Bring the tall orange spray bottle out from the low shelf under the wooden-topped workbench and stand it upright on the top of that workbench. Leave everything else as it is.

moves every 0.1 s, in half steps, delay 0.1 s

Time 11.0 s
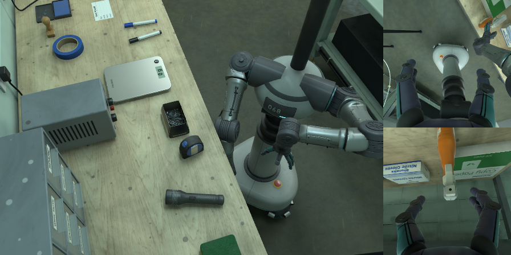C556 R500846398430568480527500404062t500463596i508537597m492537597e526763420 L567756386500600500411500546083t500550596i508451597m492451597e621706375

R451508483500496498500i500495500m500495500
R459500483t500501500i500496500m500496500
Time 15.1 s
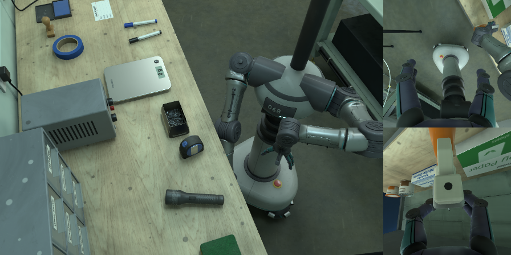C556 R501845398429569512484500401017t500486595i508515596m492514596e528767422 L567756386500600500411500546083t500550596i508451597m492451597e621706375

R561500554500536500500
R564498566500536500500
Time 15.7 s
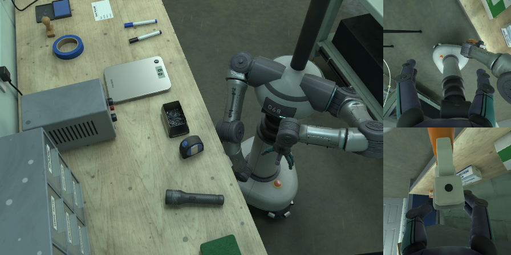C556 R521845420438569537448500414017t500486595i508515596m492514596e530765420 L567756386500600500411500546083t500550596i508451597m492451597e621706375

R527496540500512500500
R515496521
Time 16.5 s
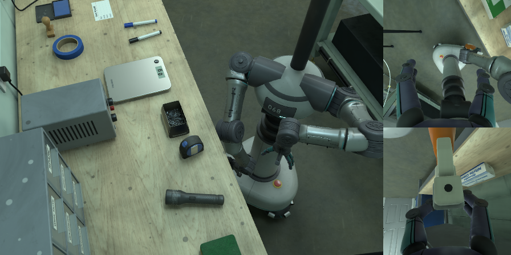C556 R526845428441569542442500418017t500486595i508515596m492514596e530765420 L567756386500600500411500546083t500550596i508451597m492451597e621706375

hold
hold
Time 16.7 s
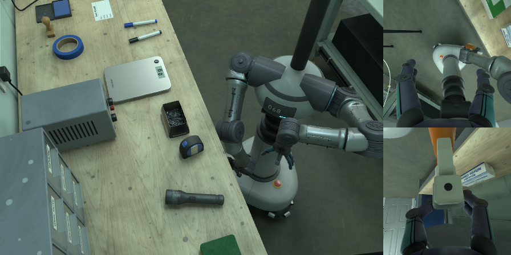C556 R526845428441569542442500418017t500486595i508515596m492514596e530765420 L567756386500600500411500546083t500550596i508451597m492451597e621706375

hold
R502496500 L500498500
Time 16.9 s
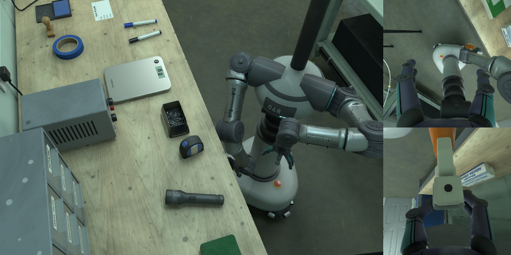C556 R526845428441569542442500418017t500486595i508515596m492514596e530765420 L567756386500600500411500546083t500550596i508451597m492451597e621706375

R502490500e504490496 L500492500e500492500
R500482500e504482498 L500484502e500484500
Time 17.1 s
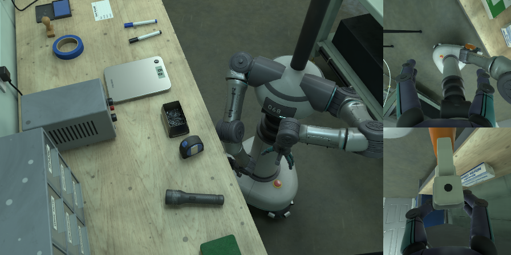C556 R526845428441569542442500418017t500486595i508515596m492514596e530765420 L567756386500600500411500546083t500550596i508451597m492451597e621706375

R500474500e500476500 L500476502e500476500
R500468500e500470500 L500470500e500470500
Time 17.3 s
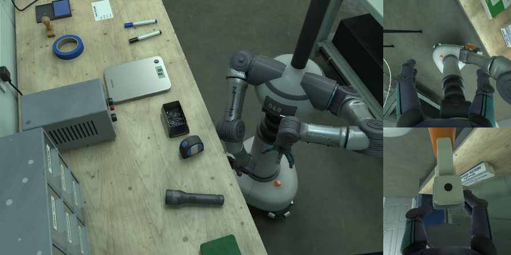C556 R526843428441569542443500418017t500486595i508515596m492514596e531763420 L567753386500600500411500546083t500550596i508451597m492451597e621704375

R502460500e500462498 L502462500e500464500
R502452500e498456496 L502456500e502458500
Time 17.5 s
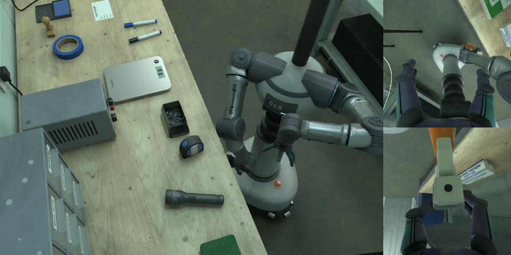C556 R526839428441569542442500418017t500486595i508515596m492514596e530760420 L567750386500600500411500546083t500550596i508451597m492451597e621700375

R500448500e496450496 L500450500e500456502
R500448500e498450496 L500450500e500456502
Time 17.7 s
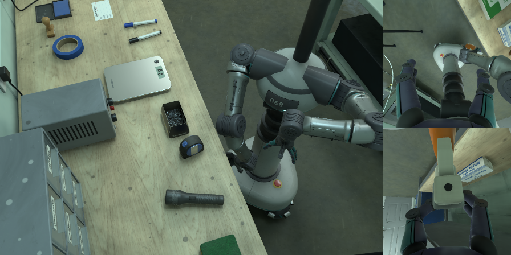C556 R526833428441569541443500418017t500486595i508515596m492514596e530755419 L567744386500600500411500546083t500550596i508451597m492451597e621696375

R502450500e500452496 L500454502e500456502
R502456498e500458498 L500458502e500458500
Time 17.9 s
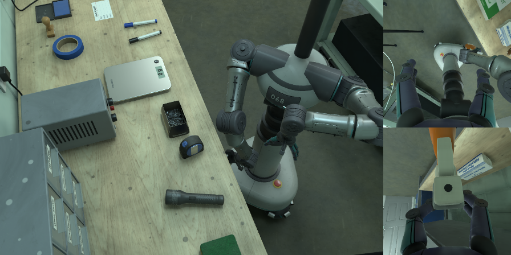C556 R526828428441569542442500418017t500486595i508515596m492514596e530749419 L567739386500600500411500546083t500550596i508451597m492451597e621691375

R500458498e500460500 L500460500e500460500
R500456500e500458500 L500458500e500460500
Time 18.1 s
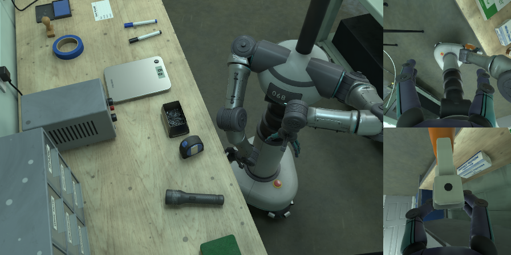C556 R526823428441569542442500418017t500486595i508515596m492514596e530744419 L567734386500600500411500546083t500550596i508451597m492451597e621686375

R500456500e500456500 L502458500e500458500
R500454500t500532475e500456500 L502458500e500458500
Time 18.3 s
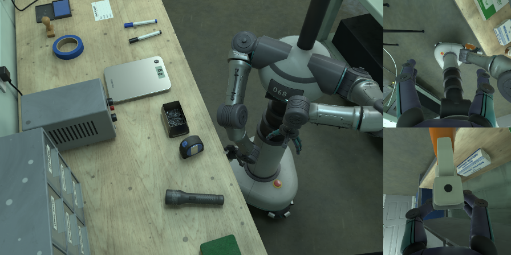C556 R526819428441569542443500418017t500486595i508515596m492514596e530740419 L567729386500600500411500546083t500550596i508451597m492451597e621681375

R502454500e500456498 L500456502e500458500
R502456500e500458498 L500458502e500460500
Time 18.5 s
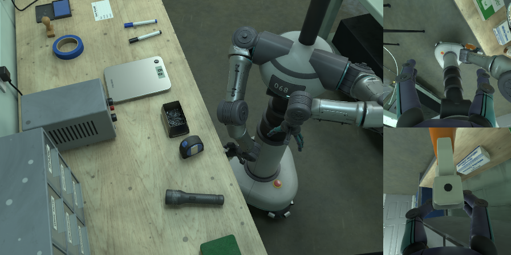C556 R526814428441569542443500418017t500486595i508515596m492514596e530735419 L567725386500600500411500546083t500550596i508451597m492451597e621677375

R500460500e500460500 L500462500e500460500
R500460500e502462500 L500462500e500460500
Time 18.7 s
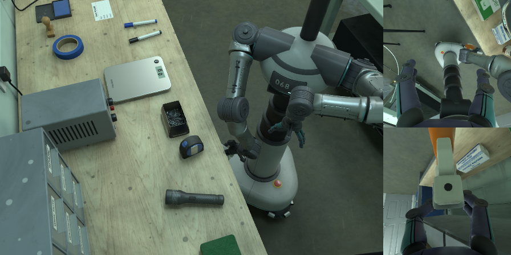C556 R526809428441569542443500418017t500486595i508515596m492514596e530730419 L567720386500600500411500546083t500550596i508451597m492451597e621672375

R500456500e500458500 L500458500e500460500
R502456500e500458500 L502458500e500460500
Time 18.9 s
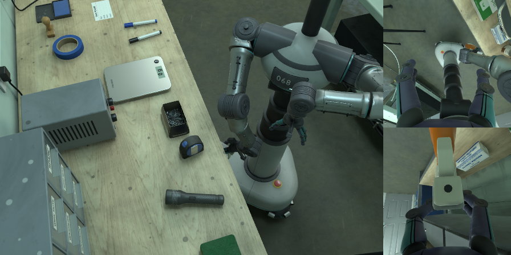C556 R526805428441569541443500418017t500486595i508515596m492514596e530726419 L567716386500600500411500546083t500550596i508451597m492451597e621668375

R502456500e500458500 L502458500e500458500
R500454500e500456498 L500456502e500458500
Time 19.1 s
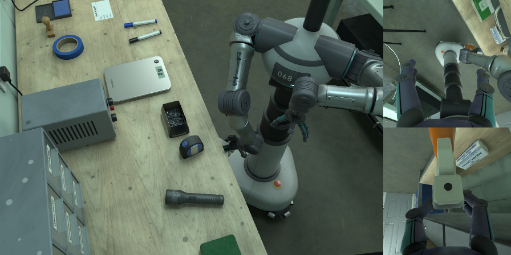C556 R526800428441569542443500418017t500486595i508515596m492514596e530721419 L567711386500600500411500546083t500550596i508451597m492451597e621663375

R500456500e500458500 L500460502e500458500
R502458500e502460500 L500460500e500458500
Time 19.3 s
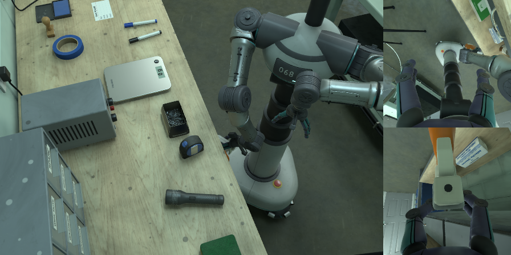C556 R526795428441569542443500418017t500486595i508515596m492514596e530717419 L567706386500600500411500546083t500550596i508451597m492451597e621658375

R502456500e502458500 L500458500e500458500
R500454500e500456498 L500456502e500458500
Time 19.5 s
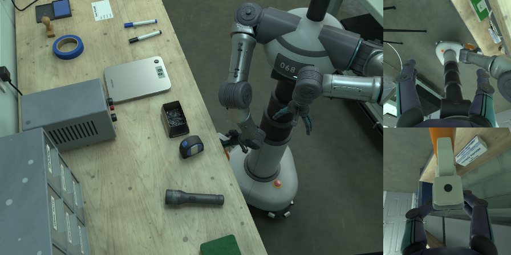C556 R526791428441569541443500418017t500486595i508515596m492514596e530712419 L567702386500600500411500546083t500550596i508451597m492451597e621654375

R500456500e500458498 L500458502e500458500
R502456500e500458498 L500458500e500458500
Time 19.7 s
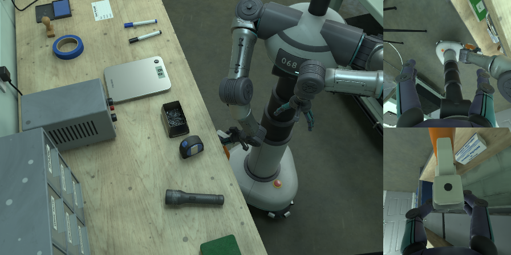C556 R526786428441569542443500418017t500486595i508515596m492514596e530707419 L567697386500600500411500546083t500550596i508451597m492451597e621649375

R502456500e500458498 L502458500e500460500
R500456498e500458500 L502458500e500460500
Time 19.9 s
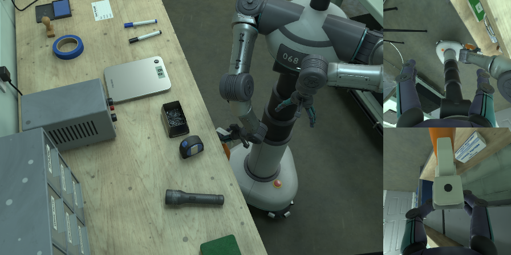C556 R526781428441569542443500418017t500486595i508515596m492514596e530703419 L567692386500600500411500546083t500550596i508451597m492451597e621644375

R500456498e500458500 L500458500e500458500
R500456500e500458500 L500458500e500458500
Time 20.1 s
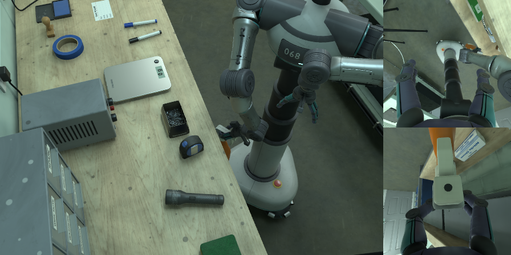C556 R526777427441569542443500418017t500486595i508515596m492514596e530698419 L567688386500600500411500546083t500550596i508451597m492451597e621640375

R502458500e502460500 L500460502e500460500
R502462500e504464502 L500466502e500462498
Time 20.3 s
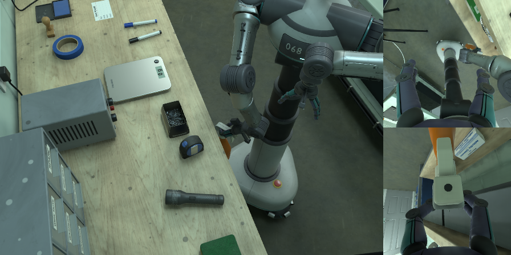C556 R526772427441569542443500418017t500486595i508515596m492514596e530693419 L567683386500600500411500546083t500550596i508451597m492451597e621635375

R500470500e504470504 L500472500e498466498
R500478500e502480502 L502480500e500476498
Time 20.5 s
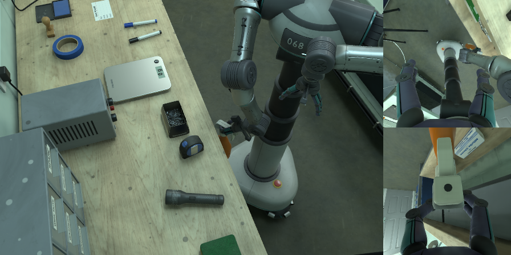C556 R526769427441569542443500418017t500486595i508515596m492514596e530689419 L567680386500600500411500546083t500550596i508451597m492451597e621631375

R502486500e502490500 L502488500e500488500
L500494500
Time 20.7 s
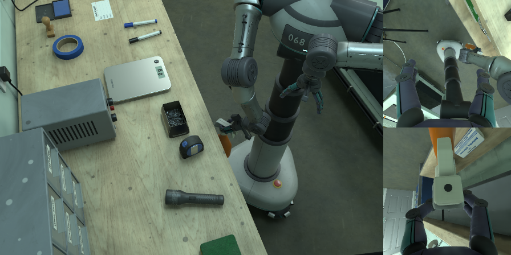C556 R526767428441569542443500418017t500486595i508515596m492514596e531687420 L567678386500600500411500546083t500550596i508451597m492451597e621628375

hold
hold
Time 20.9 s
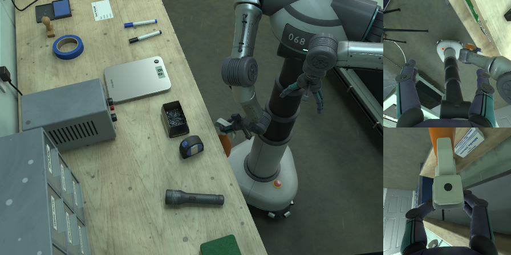C556 R526767428441569542443500418017t500486595i508515596m492514596e531687420 L567678386500600500411500546083t500550596i508451597m492451597e621627375

Rt500532476i500468479
hold
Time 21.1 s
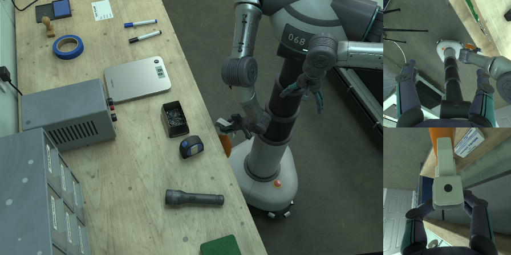C556 R526767428441569542443500418017t500486595i508515596m492514596e531687420 L567678386500600500411500546083t500550596i508451597m492451597e621627375

R502492500
R504482502
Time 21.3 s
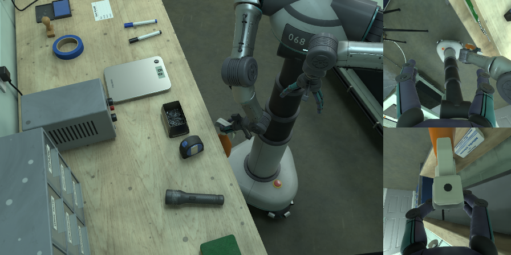C556 R526767428441569542443500418017t500486595i508515596m492514596e531687420 L567678386500600500411500546083t500550596i508451597m492451597e621627375

R508468507
R511452509
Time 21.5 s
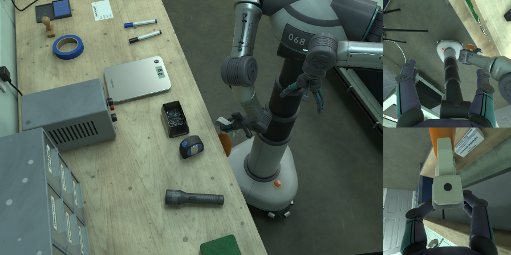C556 R527764428441569541443500418017t500486595i508515596m492514596e530685419 L567678386500600500411500546083t500550596i508451597m492451597e621627375

R515436511
R519414513
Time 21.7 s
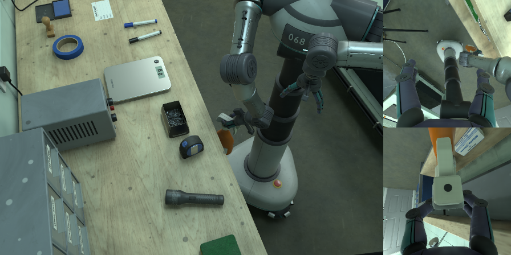C556 R528759429441569541443500418017t500486595i508515596m492514596e529681417 L567678386500600500411500546083t500550596i508451597m492451597e621627375

R519400513
R517396513
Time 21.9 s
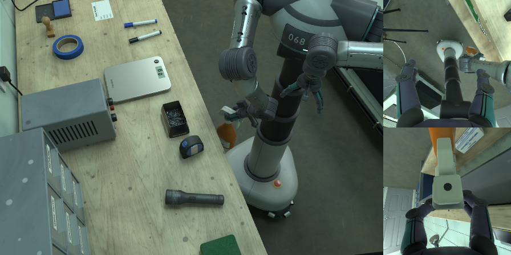C556 R530749431441569541443500418017t500486595i508515596m492514596e528673414 L567678386500600500411500546083t500550596i508451597m492451597e621627375

R513396511
R510394507502498500500
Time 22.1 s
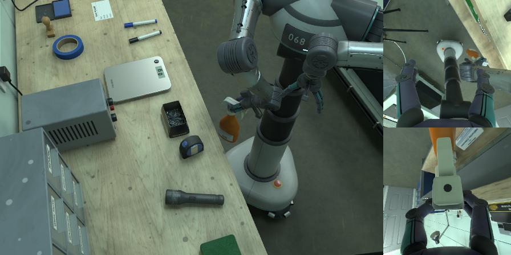C556 R532737432441569541443500418017t500486595i508515596m492514596e526664413 L567678386500600500411500546083t500550596i508451597m492451597e621627375

R506394504
R500396502
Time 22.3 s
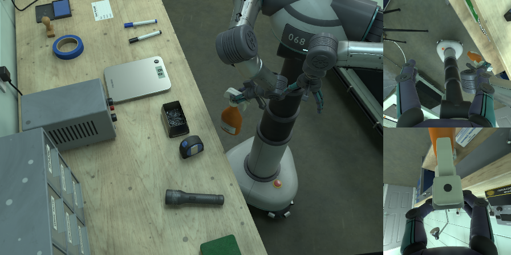C556 R533726432441569541443500417017t500486595i508515596m492514596e525654412 L567678386500600500411500546083t500550596i508451597m492451597e621627375

R494396498500498502500
R487396491
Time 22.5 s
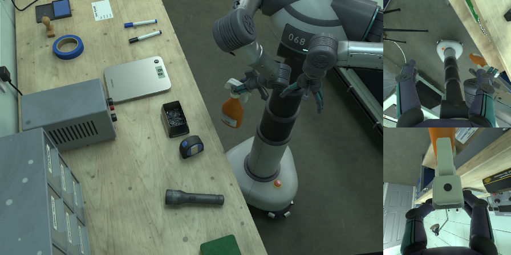C556 R532714432440569541444500417017t500486595i508515596m492514596e522645414 L567678386500600500411500546083t500550596i508451597m492451597e621627375

R481398487502498500500
R475400480502498500500
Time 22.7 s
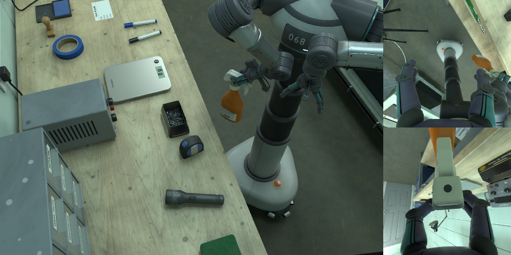C556 R531703431440569540445500417017t500486595i508515596m492514596e520635418 L567678386500600500411500546083t500550596i508451597m492451597e621627375

R468404476500498500500
R458410471500496500500
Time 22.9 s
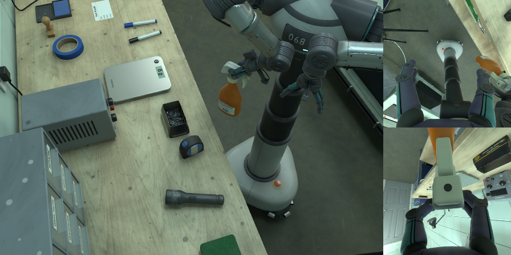C556 R527692429439569540445500416017t500486595i508515596m492514596e516627424 L567678386500600500411500546083t500550596i508451597m492451597e621627375

R450416465500496502500e474454560
R443422460500496502500e494454556
